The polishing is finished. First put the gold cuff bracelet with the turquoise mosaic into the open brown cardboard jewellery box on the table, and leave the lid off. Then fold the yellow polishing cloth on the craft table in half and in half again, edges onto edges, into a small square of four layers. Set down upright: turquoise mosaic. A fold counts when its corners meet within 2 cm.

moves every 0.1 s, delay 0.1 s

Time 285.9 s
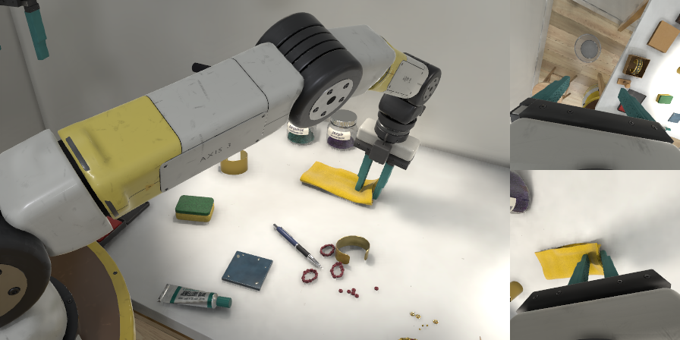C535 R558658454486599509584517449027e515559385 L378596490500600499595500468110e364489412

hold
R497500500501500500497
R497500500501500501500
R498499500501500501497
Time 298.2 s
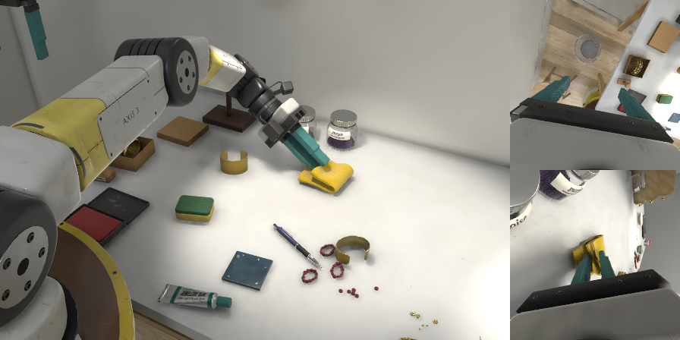C535 R536652469569557455547418468020e463577424 L378596490500600499595500468110e364489412

R500499497501500500497
hold
R500499499500500500497
R500499499
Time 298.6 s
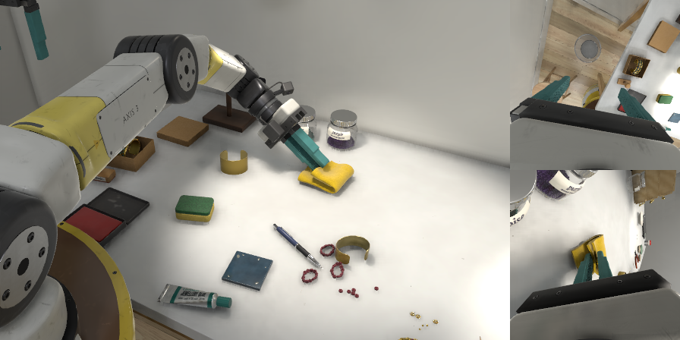C535 R536653468569557455547418468011e463576424 L378596490500600499595500468110e364489412

R500499498500500500497
hold
R500499498500500500497
hold
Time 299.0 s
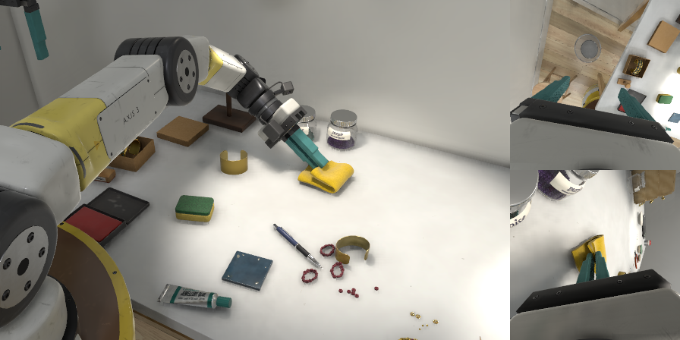C535 R536653469569557455547418468007e463576424 L378596490500600499595500468110e364489412

R499499498
R498499499
R498499499500499500500
R497499499500498500507
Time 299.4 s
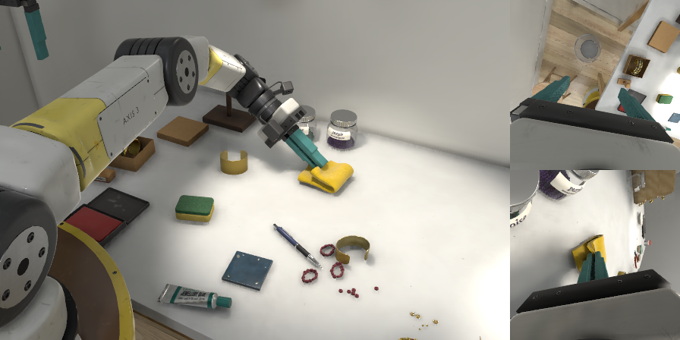C535 R536652469569557455547418468005e462576424 L378596490500600499595500468110e364489412

R497498500
R497498500501499500500
R496499500500498501500
R496498501500498500500
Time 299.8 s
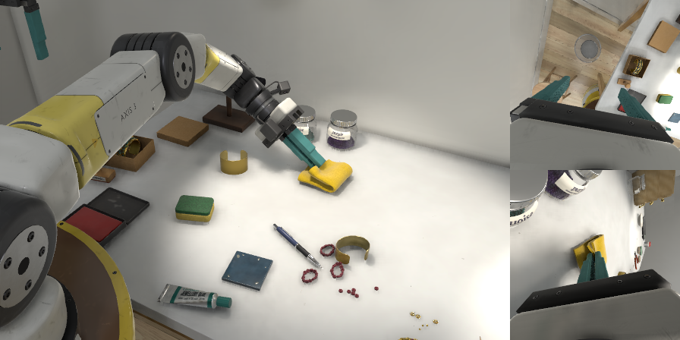C535 R535652469569557456548418469005e461574424 L378596490500600499595500468110e364489412

R496499501500498500500
R496499501500498500500
R495499500500498500500
R496499500500498500500
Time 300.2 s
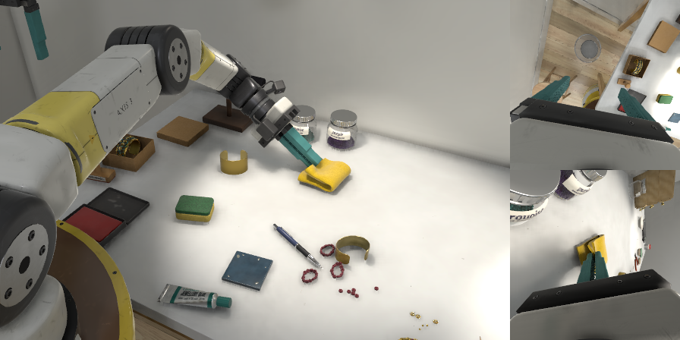C535 R533652470571557458549418471005e460572425 L378596490500600499595500468110e364489412

R496500501501498500500
R496501501501498500500
R497500500500498500500
R497500499
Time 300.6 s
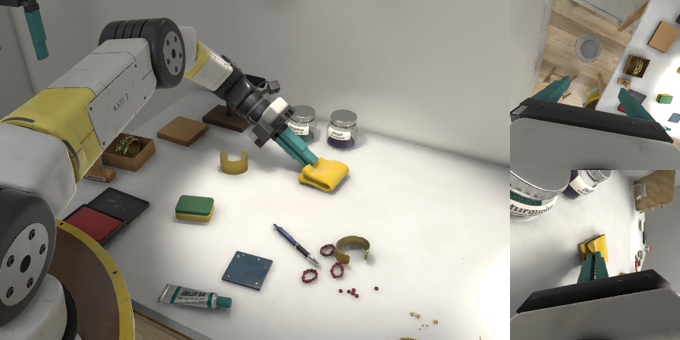C535 R531652471572557461550418472005e458569425 L378596490500600499595500468110e364489412

R497500499500499500500
R498499500
hold
hold
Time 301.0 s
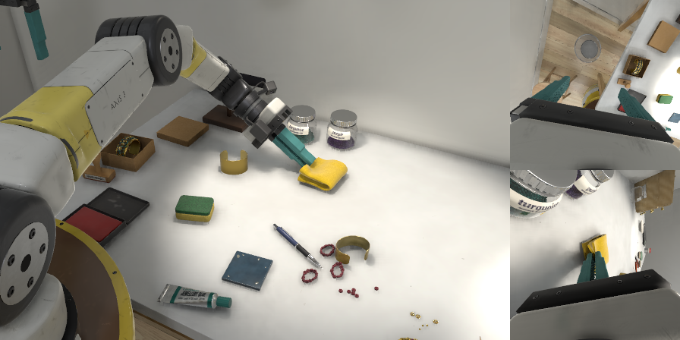C535 R530653472573557462550418473005e457569425 L378596490500600499595500468110e364489412

hold
R500499499500499500514
R500499499500499500512
R500499498
hold
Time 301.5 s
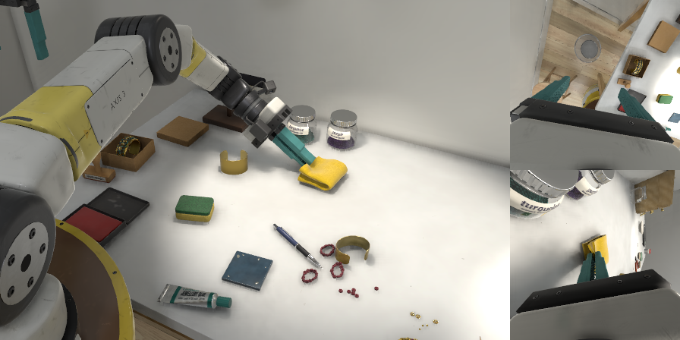C535 R530653472573557462550418473005e457569425 L378596490500600499595500468110e364489412

hold
hold
R499499499
R498499500
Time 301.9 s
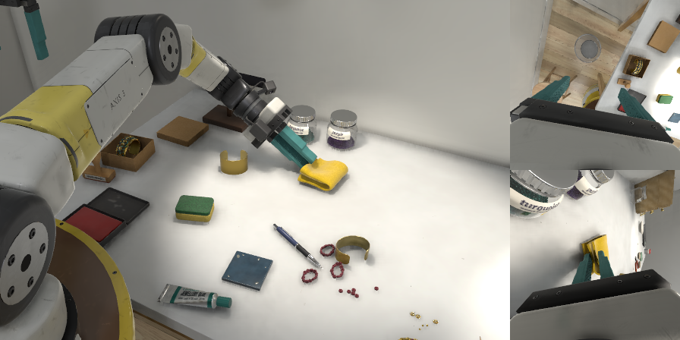C535 R530653472573557462550418473017e457568425 L378596490500600499595500468110e364489412

R497499501
R495499501
R494499502500500501505
R493498502
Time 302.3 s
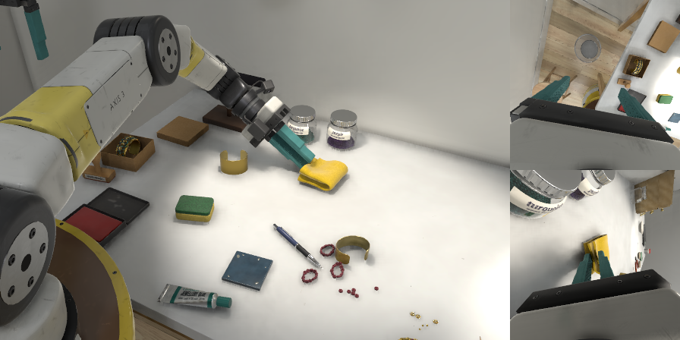C535 R528652473573557462550418474017e456569425 L378596490500600499595500468110e364489412

R493496502
R493495502
R493495502
R493494502501500500500
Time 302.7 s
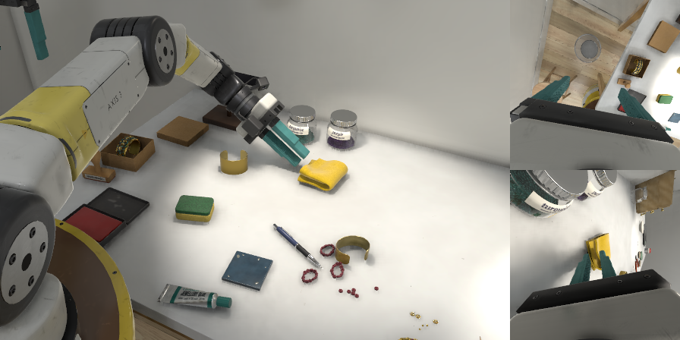C535 R525651474573557462551418474022e455569426 L378596490500600499595500468110e364489412

R493493502501500501505
R494492502502500503500
R495492501502500503500
R495493500502500503500
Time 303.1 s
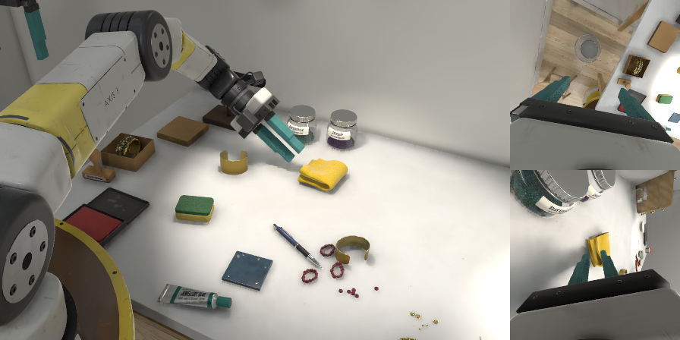C535 R522648476571560463553420472027e454565425 L378597490500600499595500468110e364489412

R496495500502500504503
R498495500
R499497499501500502500
hold
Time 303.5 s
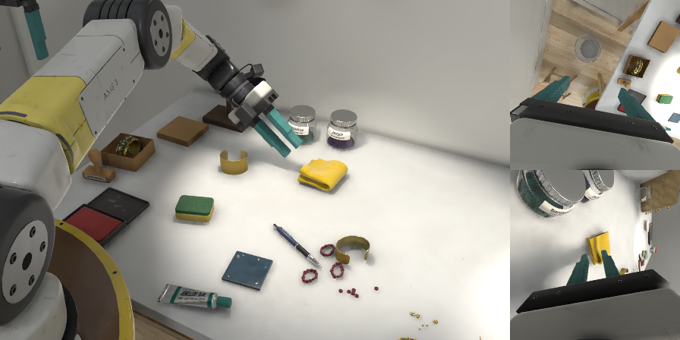C535 R521646477569563464556423471030e454562425 L378596490500600499595500468110e364489412

hold
hold
R501499498
R501498498501501502504
R502497498502501503500
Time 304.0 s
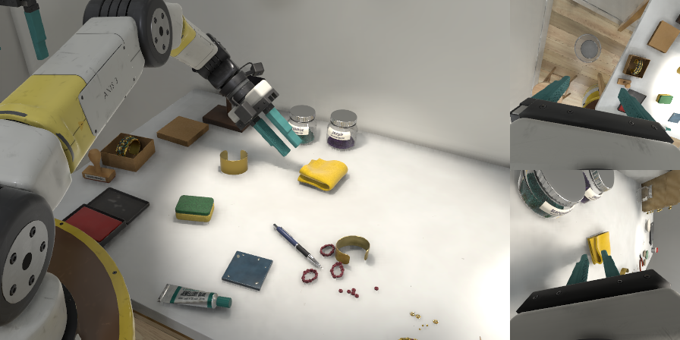C535 R521646477568565465557424470030e455560425 L378597490500600499595500468110e364489412

R503496498502500504500
R504497498502500504500
R505496497503500505500
R505496497503500506500
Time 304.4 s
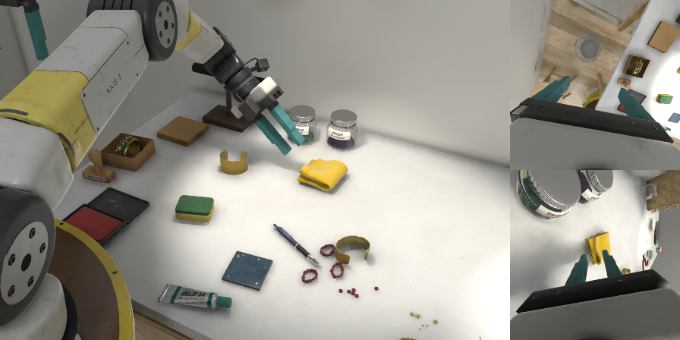C535 R522645477564569466561427468034e457557424 L378596490500600499595500468110e364489412

R505495497504501506500
R505496497504501506504
R505496497504500507503
R506497496504501508500
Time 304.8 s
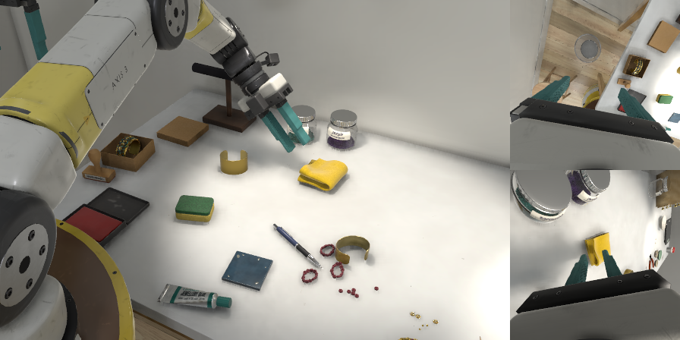C535 R524643476556577470568436463034e463550420 L378596490500600499595500468110e364489412

R507497497504501508504
R507498497505501508500
R507498497505501508500
R508499496505501509500
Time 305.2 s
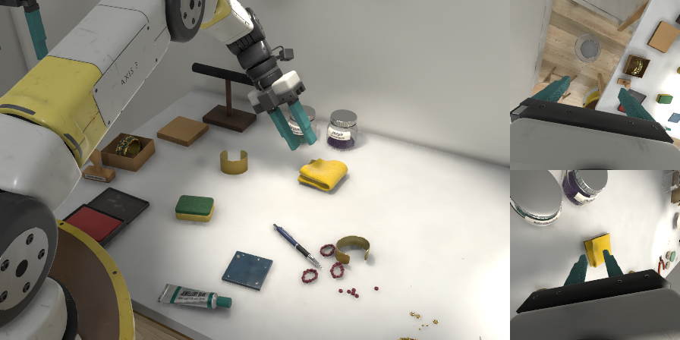C535 R527643475547584474573446459037e468547417 L378596490500600499595500468110e364489412

R509500496505501509503
R509501496505501509500
R508501496506501509500
R509500496506502508500
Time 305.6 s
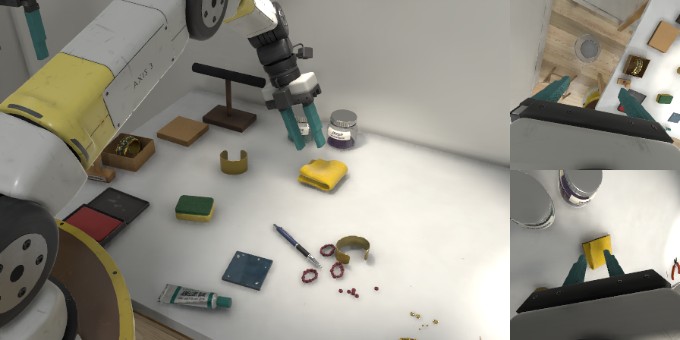C535 R531643474534592480580461454040e479543411 L378596490500600499595500468110e364489412

R509501496506502508500
R509501496505501509500
R509501497505501509504
R507502498505501508500
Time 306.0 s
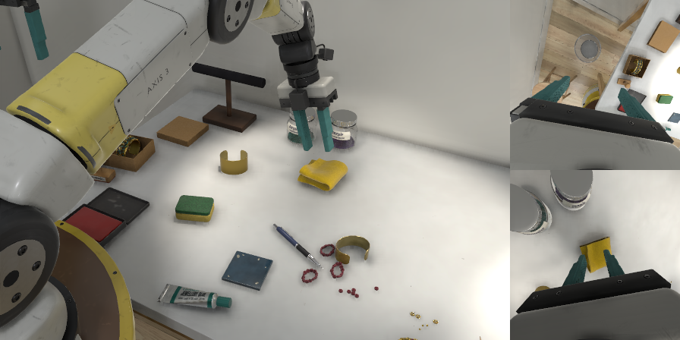C535 R535644473521597487583476449040e487544407 L378596490500600499595500468110e364489412

R506502497505501508500
R506502497505501507500
R507503497505500507500
R506506497505500507500
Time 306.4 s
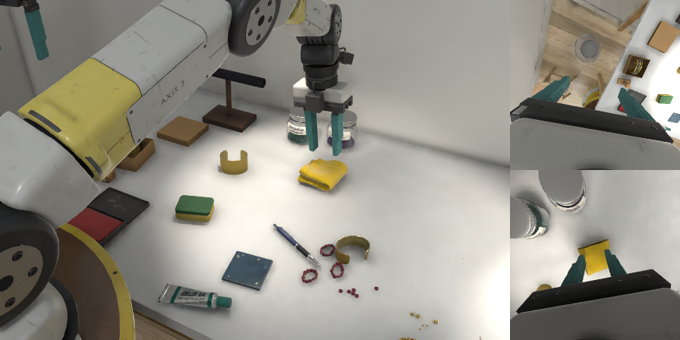C535 R538645472511599493584487447044e492545403 L378596490500600499595500468110e364489412

R506510497505500507500
R504512498503500505500
R502511498502500502503
R500509499
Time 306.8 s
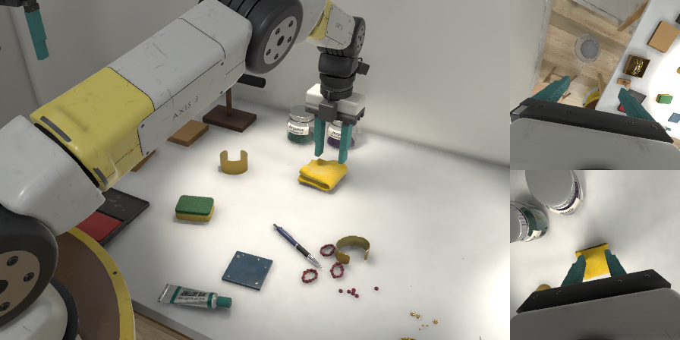C535 R541649472501600499585499447044e498549400 L378596490500600499595500468110e364489412

R500509498
R499508499500500500497
R499506499
R499504499
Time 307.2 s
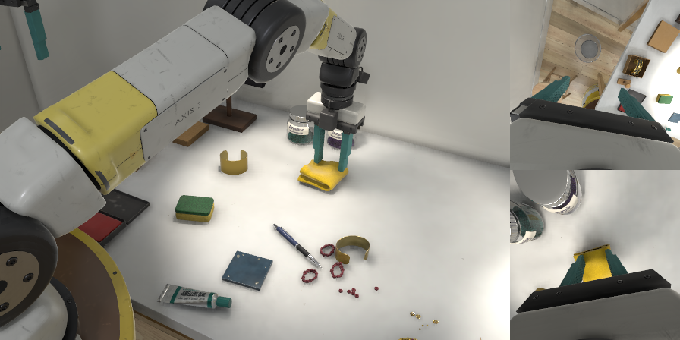C535 R541653471500600500585500447047e499552400 L378596490500600499595500468110e364489412

R499503499
R499503499
R498502500
R498502500
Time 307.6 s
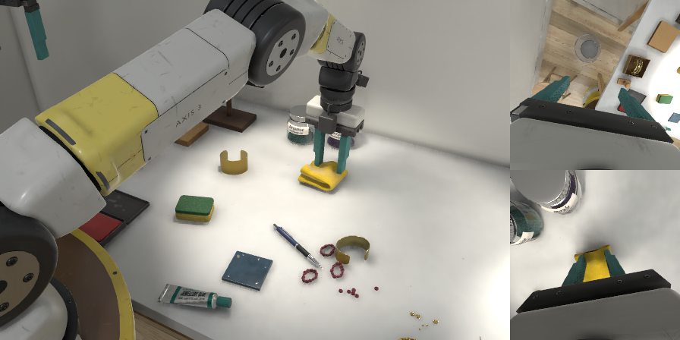C535 R541655472501600500585500447042e499553401 L378596490500600499595500468110e364489412

R498502499
R498501499
hold
hold
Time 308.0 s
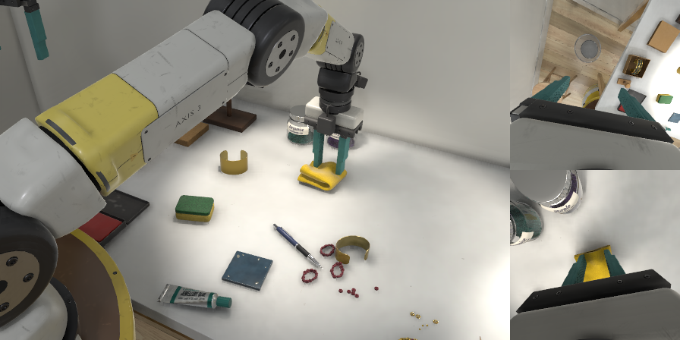C535 R540656472501600500585500447042e499553401 L378596490500600499595500468110e364489412

hold
R498500499500500500504
R498500500500500500508
R498500500
R497500500
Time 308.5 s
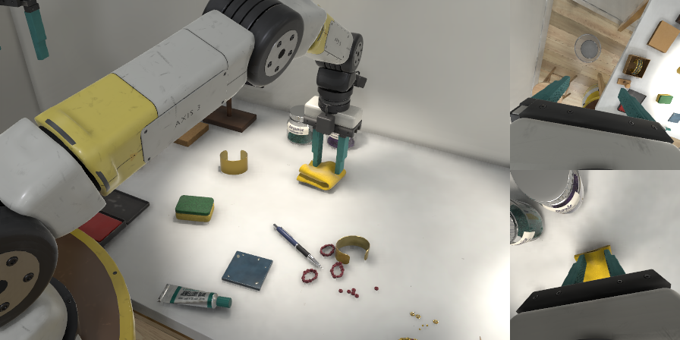C535 R540656472501600500585500447042e499553401 L378596490500600499595500468110e364489412

hold
hold
hold
R499498499
R499496499
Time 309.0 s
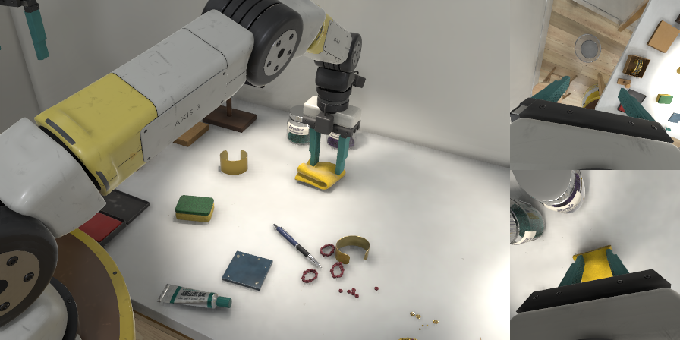C535 R539655473501600500585500447050e498553401 L378596490500600499595500468110e364489412

R499494499
R499492498
R499490499
R499489499
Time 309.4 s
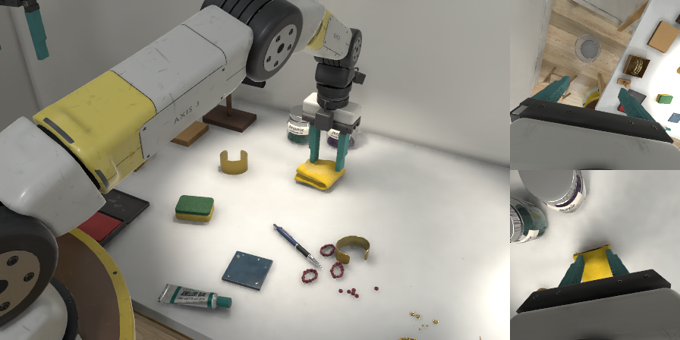C535 R539653472501600500585500447050e498551401 L378596490500600499595500468110e364489412

R499488499
R500489499
R500490498
R499491498
